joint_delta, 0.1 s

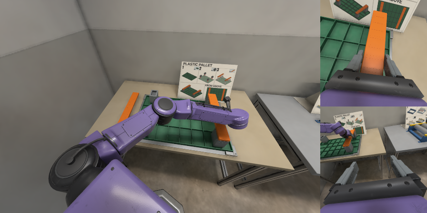R joints 169 11 -80 132 103 -103 61, 299 -474 257, 84 37 -39, 43 -90 5, 94. L joints 89 -4 77 55 19 95 67, 687 -3 105, 67 33 -67, 44 -90 -1, 60. Torso joints 759. Base. Head 34 46. Camera 116 45 622, 58 39 -72, 56 -83 0

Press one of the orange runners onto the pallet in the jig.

R501500499500499499501500 L506505501511502505502490 B500500500
